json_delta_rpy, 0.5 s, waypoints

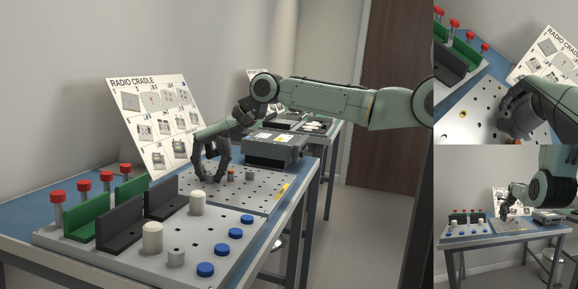R 364 -381 862, 1 -2 -100, 64 -77 2, 17, tips 19 37 149, 31 72 150, 8 73 150, -14 52 67. Base. Camera 737 384 1157, -44 -87 -24, -90 44 5

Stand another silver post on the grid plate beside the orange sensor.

{"arm": {"position": {"x": 0.0, "y": 0.0, "z": -1.1}, "grip": 0.18, "thumb": {"thumb_x": 0.0, "thumb_y": -2.3, "thumb_z": 0.2}, "index": {"index_x": -0.1, "index_y": 2.3, "index_z": 0.1}, "middle": {"middle_x": -0.4, "middle_y": 2.3, "middle_z": 0.3}, "ring": {"ring_x": 0.0, "ring_y": 0.0, "ring_z": -0.1}}}
